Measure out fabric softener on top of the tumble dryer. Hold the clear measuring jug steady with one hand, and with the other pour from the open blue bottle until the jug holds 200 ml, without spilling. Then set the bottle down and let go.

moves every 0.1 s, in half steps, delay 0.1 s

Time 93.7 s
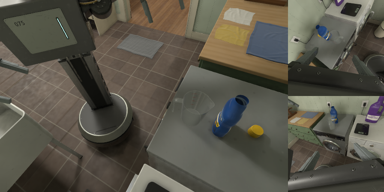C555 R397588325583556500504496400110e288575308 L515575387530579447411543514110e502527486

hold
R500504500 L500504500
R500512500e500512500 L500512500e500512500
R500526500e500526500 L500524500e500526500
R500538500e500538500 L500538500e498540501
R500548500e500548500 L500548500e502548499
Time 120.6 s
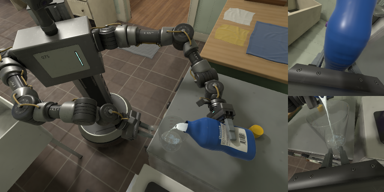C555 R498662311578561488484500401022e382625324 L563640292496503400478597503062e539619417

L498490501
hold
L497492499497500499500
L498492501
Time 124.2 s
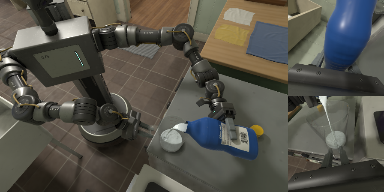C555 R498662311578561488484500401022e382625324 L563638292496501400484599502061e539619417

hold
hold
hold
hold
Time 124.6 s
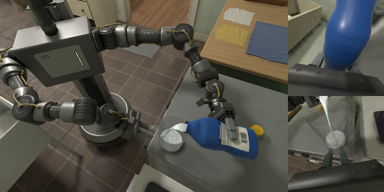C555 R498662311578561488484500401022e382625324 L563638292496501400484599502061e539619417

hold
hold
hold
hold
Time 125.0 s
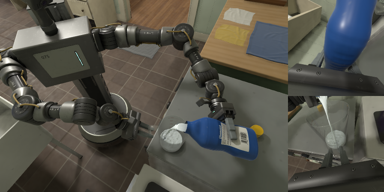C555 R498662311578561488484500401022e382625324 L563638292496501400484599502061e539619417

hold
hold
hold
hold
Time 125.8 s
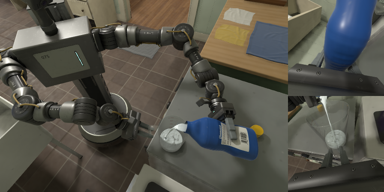C555 R498662311578561488484500401022e382625324 L563638292496501400484599502061e539619417

hold
hold
hold
L497496502
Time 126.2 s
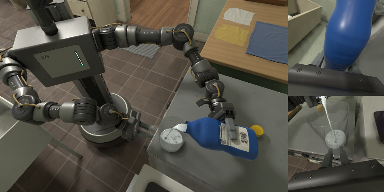C555 R498662311578561488484500401022e382625324 L563638292496501400484599502061e539619417

L497496502501500502500
hold
L498494501
L498496501498500501500
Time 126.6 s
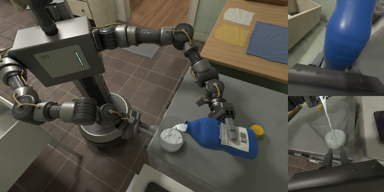C555 R498662311578561488484500401022e382625324 L563638292497502400483598502061e539619417

hold
hold
hold
hold
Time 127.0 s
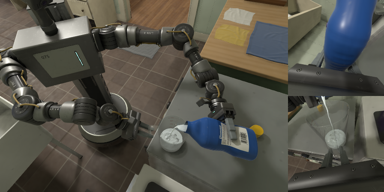C555 R498662311578561488484500401022e382625324 L563639292496501400482598502061e539619417

hold
hold
hold
hold
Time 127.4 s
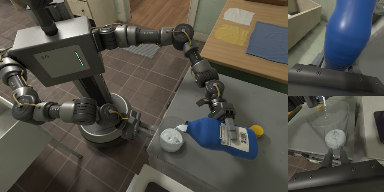C555 R498662311578561488484500401022e382625324 L563639292496501400482598502061e539619417

hold
hold
L496500500502500508500
L496510500505500516500
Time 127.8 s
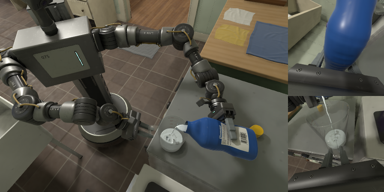C555 R498662311578561488484500401022e382625324 L563639292496502400481598503061e539619417

L494520501505500525500
L493524504506500529500
L489524504507500531500
L489520504507500528500
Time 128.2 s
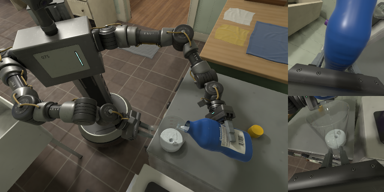C555 R498662311578561488484500401022e382625324 L562644293496506400462592507061e539621417

L488512503504500523500
L490506503503500517500
L492502502502500511500
hold
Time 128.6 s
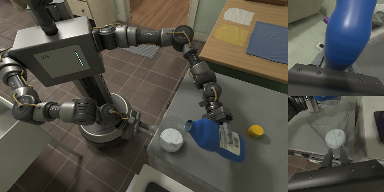C555 R498662311578561488484500401022e382625324 L561647293495508400451586510061e539622418

hold
L498494501499500498500
hold
hold
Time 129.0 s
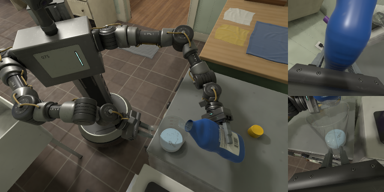C555 R498662311578561488484500401022e382625324 L561647293495509401450586510061e539622418

L498492504499500503500
L500490507502502508500
L504488514505504516500
L508486521506506522500
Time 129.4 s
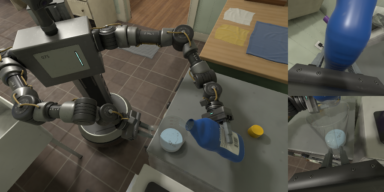C555 R498662311578561488484500401022e382625324 L561647294493510401446583512061e539621419

L510486529508508530500
L511484535510508533500
L512486537511508535500
L516486539513508534500
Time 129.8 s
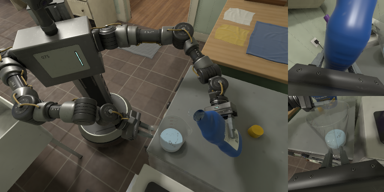C555 R498662311578561488484500401022e382625324 L564645300485515402429568521061e540621423

L519490540514510536500
L521490539511508535500
L523494540511508535500
L523498540513508534500
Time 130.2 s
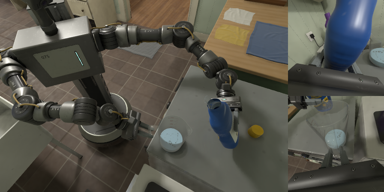C555 R498662311578561488484500401022e382625324 L568645308475518405417546531061e540621424

L523502540514510536500
L522508538514510536500
L521514536516508535500
L520522534515508533500
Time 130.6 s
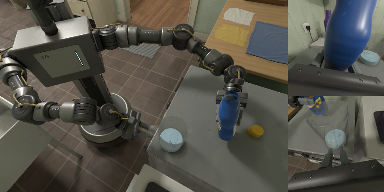C555 R498662311578561488484500401022e382625324 L573647315464520409411521540061e539624421

L517530529516510530500
L513538525514510527500
L506536515508506518500
L501532506
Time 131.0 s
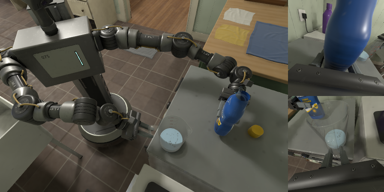C555 R498662311578561488484500401022e382625324 L576654321455521413411500546061e538631413

L498522501
L497512502
L498502501500500500500
hold
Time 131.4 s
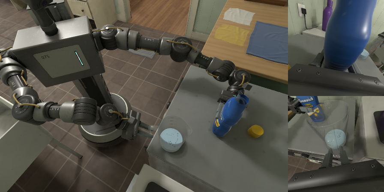C555 R498662311578561488484500401022e382625324 L576658321455521413411500546061e537634411

hold
hold
L497494502
hold
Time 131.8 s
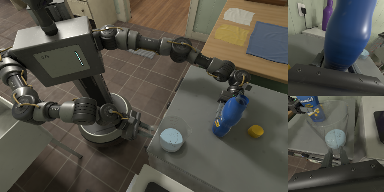C555 R498662311578561488484500401022e382625324 L576658321455521413411500546061e537634411

hold
hold
hold
L497498499
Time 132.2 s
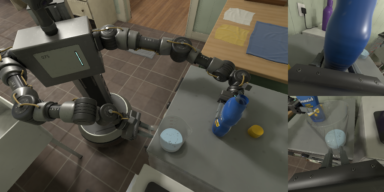C555 R498662311578561488484500401022e382625324 L576658321455521413411500546061e537634411

L497500499
L498502501
R498498501 L498494501
hold
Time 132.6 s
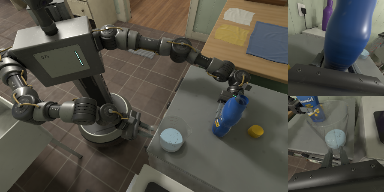C555 R498662312578561488484500401022e382625324 L576658321455521413411500546061e537634410

L498494501
hold
hold
hold
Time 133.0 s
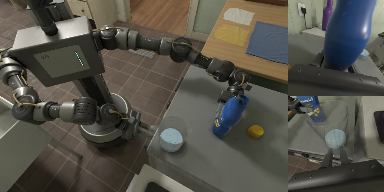C555 R498662312578561488484500401022e382625324 L576658321455521413411500546061e537634411

R497498499500500500524 L498498501500500500521
hold
hold
hold
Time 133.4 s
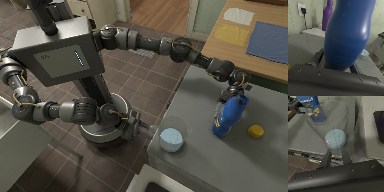C555 R498662311578561488484500401045e382625324 L576658321455521413411500546082e537634411

hold
hold
R498498501500500500534 L499498503500500500528
R492494502 L502496508
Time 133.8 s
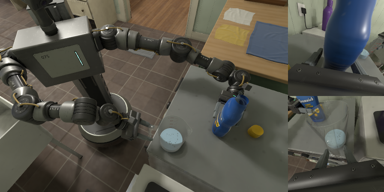C555 R498662311578561488484500401060e382625324 L576658321455521413411499546097e537634411

R486488504 L508494518
R474478504 L518490534
R464468505 L525484550
R453458507 L534476566500498500500
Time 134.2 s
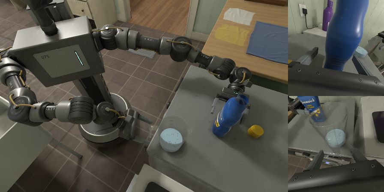C555 R494658312578561488484500401080e378624321 L579656327455521413411499546110e538633413

R447448508 L539468574499492498500
R445442509 L543464572501482497500
R448440510 L540462564500476500500
R457444509 L534466554500474500500
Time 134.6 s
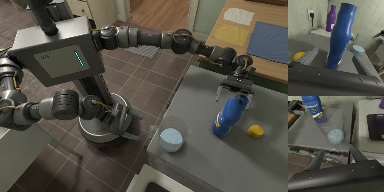C555 R483648314578561488484500401080e369619316 L587650340464521409407500537110e540628428

R466454506 L527470542500478500500
R478468502 L519478528500486500500
R487480501 L511484519
R496490500 L505492509500498500500
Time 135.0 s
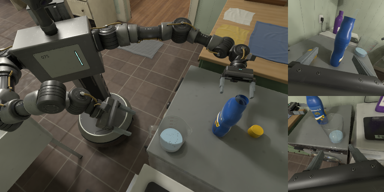C555 R478641315578561488484500401080e366615314 L591645347473521406404500527110e540624438

hold
hold
hold
hold
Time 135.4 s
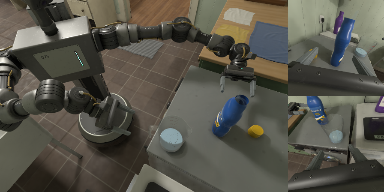C555 R478640315578561488484500401080e366614314 L592645347474521406404500527110e540624439

hold
L500502500
hold
L500502500
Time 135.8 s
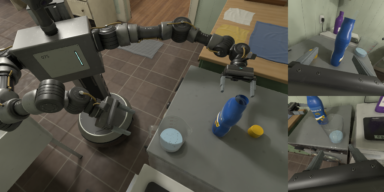C555 R478640315578561488484500401080e366614314 L592645347474521406404500527110e540624439

hold
hold
hold
hold
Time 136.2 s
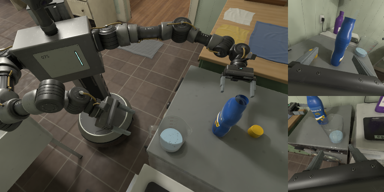C555 R478640315578561488484500401080e366614314 L592645347474521406404500527110e540624439

hold
hold
hold
hold
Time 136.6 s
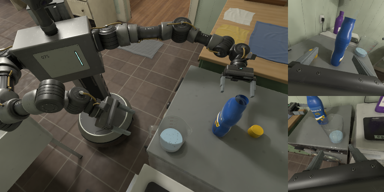C555 R478640315578561488484500401080e366615314 L592645347474521406404500527110e540624439

hold
hold
hold
hold
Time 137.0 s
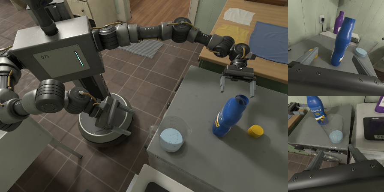C555 R478640315578561488484500401080e366614314 L592645347474521406404500527110e540624439

hold
hold
hold
